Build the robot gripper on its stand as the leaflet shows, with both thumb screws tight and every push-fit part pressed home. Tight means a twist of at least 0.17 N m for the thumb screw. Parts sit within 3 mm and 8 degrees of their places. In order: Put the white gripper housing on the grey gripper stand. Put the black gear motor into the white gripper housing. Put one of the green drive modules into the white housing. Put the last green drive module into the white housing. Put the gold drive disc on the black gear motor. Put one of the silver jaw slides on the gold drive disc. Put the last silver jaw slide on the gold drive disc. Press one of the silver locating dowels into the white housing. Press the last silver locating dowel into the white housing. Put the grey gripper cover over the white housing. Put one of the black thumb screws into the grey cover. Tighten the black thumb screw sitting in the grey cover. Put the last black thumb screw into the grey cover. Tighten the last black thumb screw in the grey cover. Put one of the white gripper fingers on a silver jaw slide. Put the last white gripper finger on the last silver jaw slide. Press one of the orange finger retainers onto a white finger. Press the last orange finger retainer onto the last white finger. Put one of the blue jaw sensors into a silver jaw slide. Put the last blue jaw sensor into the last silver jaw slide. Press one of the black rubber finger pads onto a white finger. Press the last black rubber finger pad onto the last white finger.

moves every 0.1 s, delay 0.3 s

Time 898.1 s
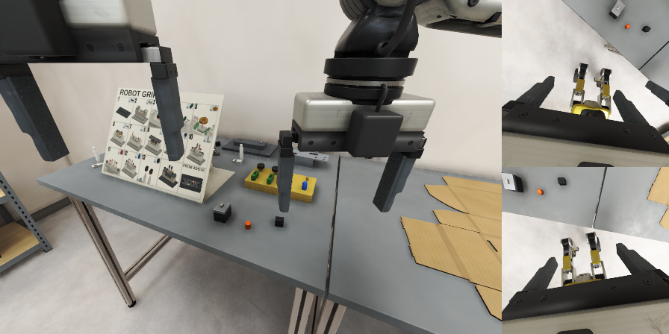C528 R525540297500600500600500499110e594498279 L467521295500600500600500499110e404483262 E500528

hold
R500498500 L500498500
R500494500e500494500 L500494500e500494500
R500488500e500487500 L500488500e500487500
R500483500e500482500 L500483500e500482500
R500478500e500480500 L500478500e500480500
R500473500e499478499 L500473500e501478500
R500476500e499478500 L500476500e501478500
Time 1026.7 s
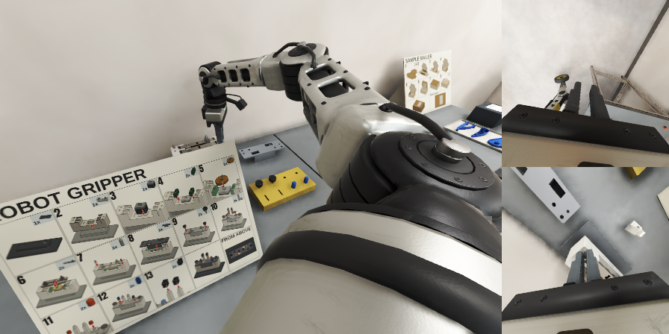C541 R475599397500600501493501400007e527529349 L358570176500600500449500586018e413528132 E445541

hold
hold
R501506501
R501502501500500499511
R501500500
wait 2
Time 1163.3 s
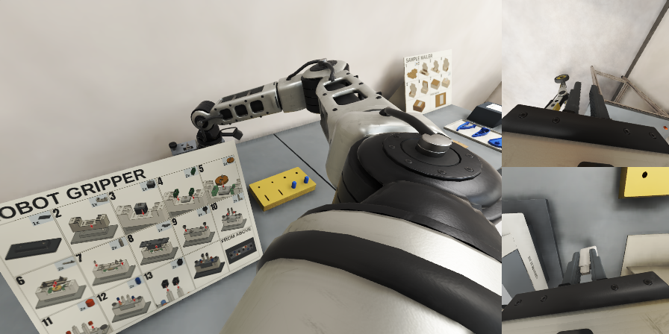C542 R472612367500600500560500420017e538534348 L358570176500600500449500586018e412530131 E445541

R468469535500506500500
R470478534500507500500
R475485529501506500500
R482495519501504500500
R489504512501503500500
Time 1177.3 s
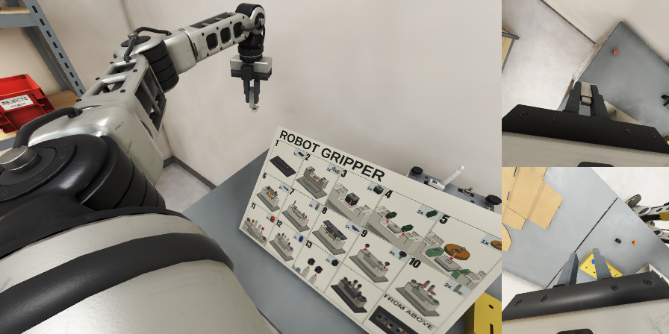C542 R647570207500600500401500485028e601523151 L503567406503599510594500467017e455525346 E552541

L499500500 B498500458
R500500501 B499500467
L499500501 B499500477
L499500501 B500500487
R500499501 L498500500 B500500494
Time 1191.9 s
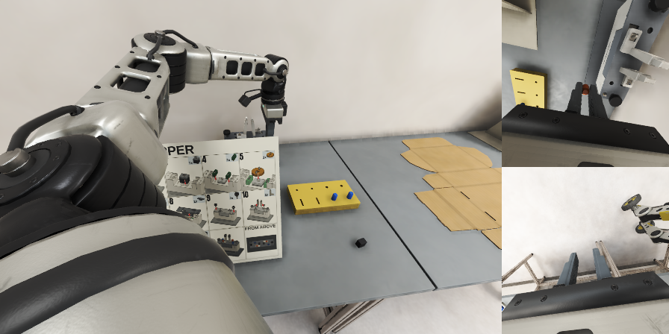C542 R647570207500600500401500485028e601523152 L515591396500600499491501600013e462525347 E552541

L494507516501499501500
L498506507
hold
L500500500
hold
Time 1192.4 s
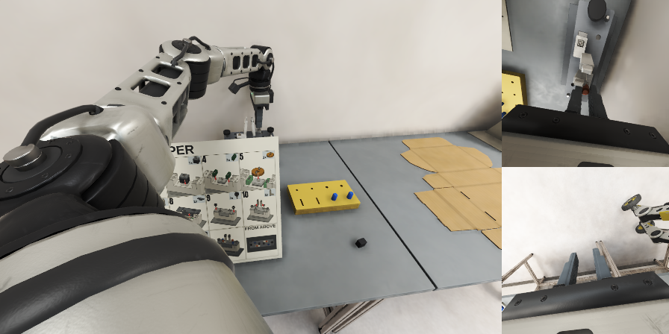C542 R647570207500600500401500485028e601523152 L509591409500600500489500599013e470527348 E552541

hold
L501502500500501500500
L502503500
L501504500500501500500
L500505500
L500507500
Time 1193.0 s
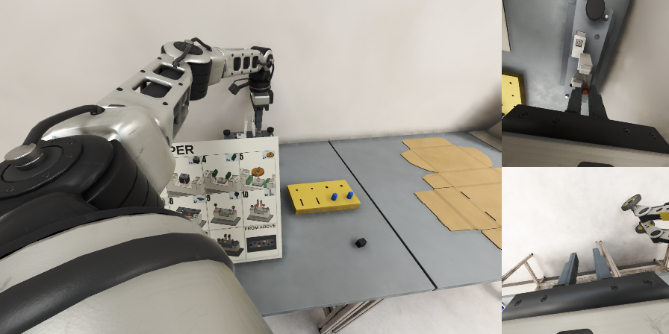C542 R647570207500600500401500485028e601523152 L509592409500600500490500599013e471528348 E552541

L500510500
L500511500
L500512500
L500515500
L500516500
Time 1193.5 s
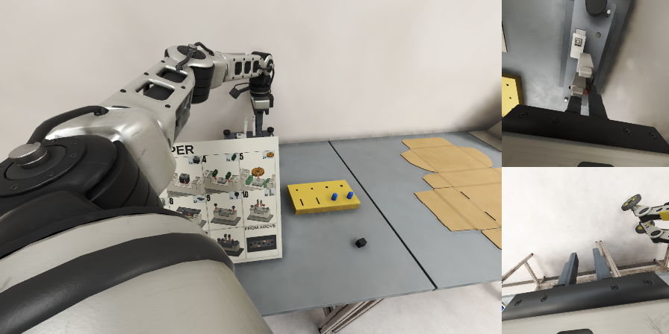C542 R647570207500600500401500485028e601523152 L509595409500600500490500600013e472529348 E552541

L499514500
hold
hold
L499508500
L499503500499500501510
L499501500499500501509
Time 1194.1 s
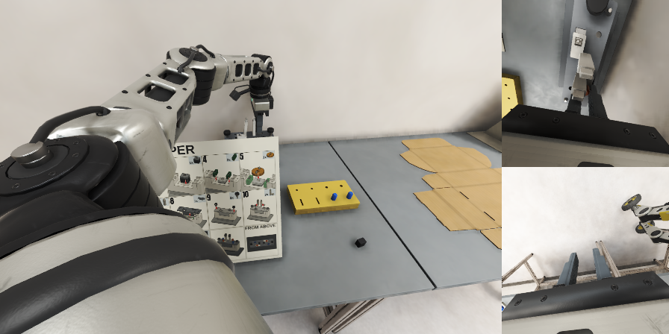C541 R647571208500600500401500485028e602523153 L509596410501600501490499600013e472530349 E552541

L500500500
hold
hold
hold
hold
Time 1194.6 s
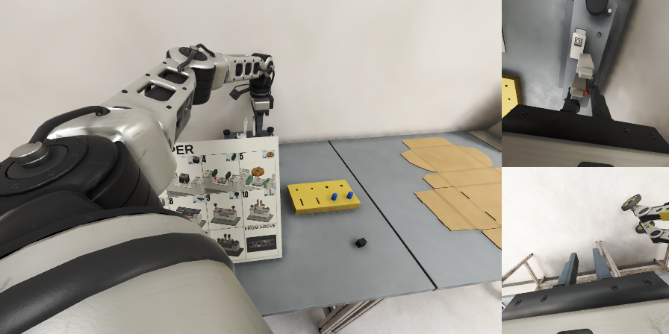C542 R647570207500600500401500485028e601523152 L509596409499600500490500600022e472530348 E552541

hold
L500493500
L500486500
L500478499e497487499
L501471496e493483498
L503467488e485481498
L505467480
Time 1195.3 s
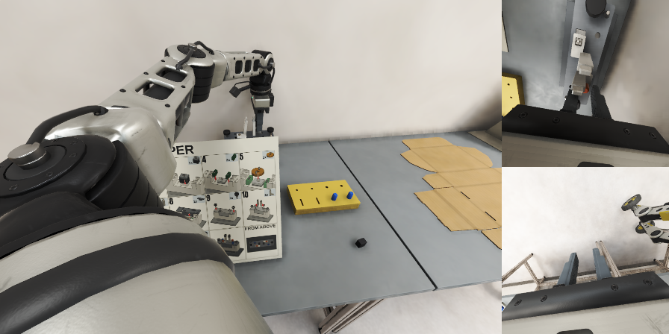C542 R647570207500600500401500485028e601523152 L509593409499600500490500600022e472528348 E552541

L506474475
L507482474
L505489479
L503493486
L502497493
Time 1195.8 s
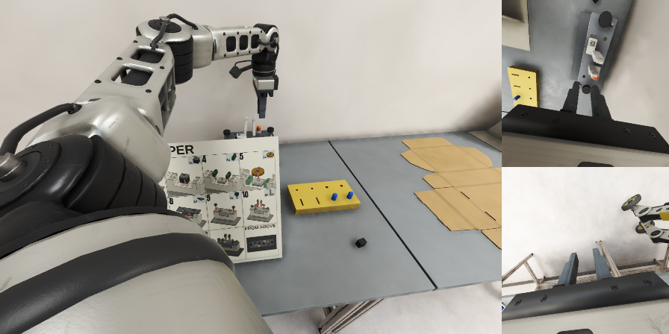C542 R647570207500600500401500485028e601523152 L511576401500600500490499600022e463519347 E552541

hold
hold
hold
L500500499
B500500492
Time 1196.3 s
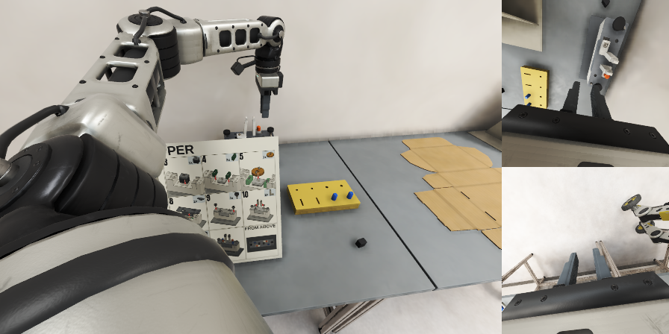C542 R647570207500600500401500485028e601523152 L512573395499600500490500600022e459518346 E552541

B500500477
L501500500 B500500461
R501501498 L502500500 B500500448
R500500498 L502500500 B500500438
L501500499500501500500 B500500432
B500500431
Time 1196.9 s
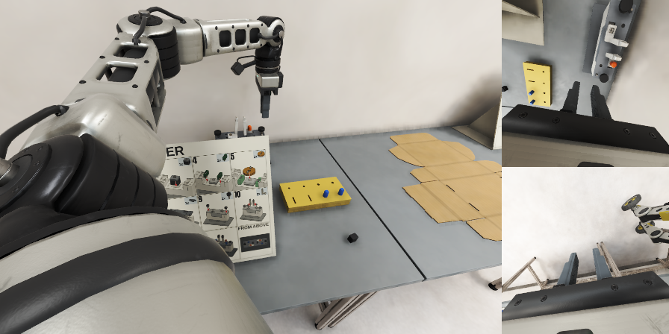C542 R647570207500600500401500485028e601523152 L513573394500600500490500600022e459518346 E552541

B500500435
R500500500 B500500442
B500500453
B500500467
R500500501 L499500501 B500500483
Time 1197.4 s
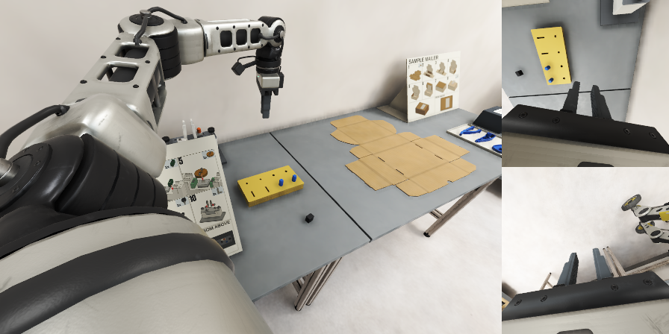C542 R647570207500600500401500485028e601523151 L513573394499600500491500600022e459518346 E552541

R500500502 B495500495
L498500501 B483500501
B468500501
R497498498 B454500500
B447500499
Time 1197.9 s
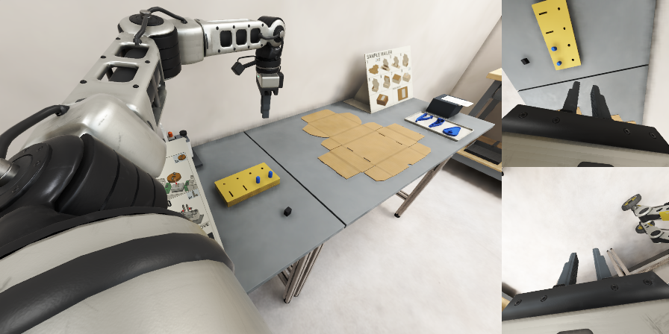C542 R647570207500600500401500485028e601523151 L513573394499600500491500600022e459518346 E552541

B446500500
B451500500
L501501500500499500500 B461500500
B476500500
L502501501500500500500 B492500501
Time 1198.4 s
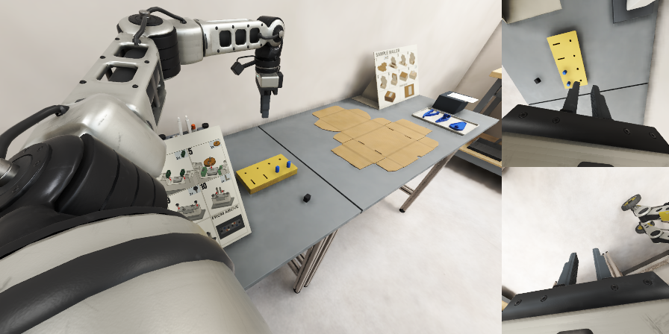C542 R647570207500600500401500485028e602523152 L512573394500600500491500600022e459518346 E552541

B501500508
B503500519
L499500501 B501500531
R499499501 L497500500 B499500542
L498500500 B499500552
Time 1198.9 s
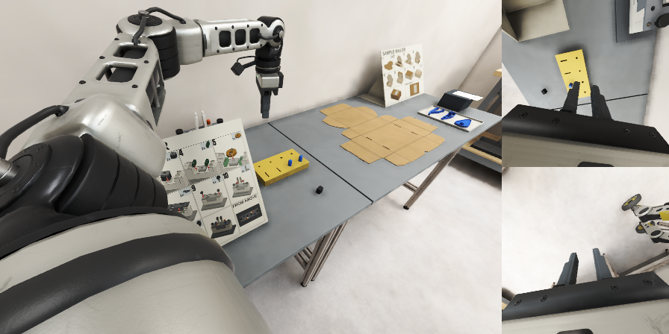C542 R647570207500600500401500485028e601523152 L513573394500600500491500600022e459518346 E552541

B499500561
R500500501 L499500501 B500500568
B500500573
B500500576
B500500577
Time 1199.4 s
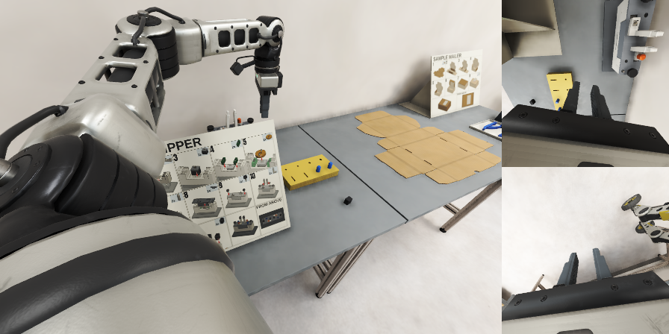C542 R647570208500600500401500485028e601523152 L512573394500600500491500600022e458518346 E552541

R500500500 L499500499 B500500576
B500500573
L500500500 B500500568
B500500562
R500500499 L501500500 B500500554
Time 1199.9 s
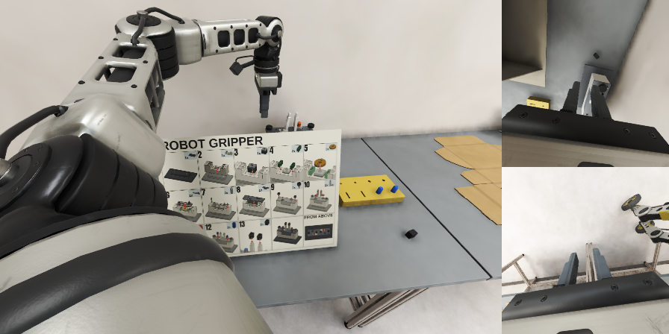C542 R647570208500600500401500485028e602523152 L512573394500600500491500600022e458518346 E552541

B500500544
R500500499 B500500533
L501500499 B500500522
R500500499 B500500510
R500500498 L502500500
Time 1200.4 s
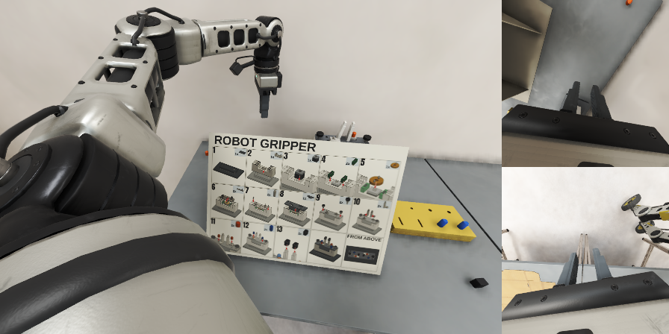C542 R647570208500600500401500485028e602523152 L512573394500600500491500600022e458518346 E552541

hold
hold
hold
L492504503
L483509507500499500510
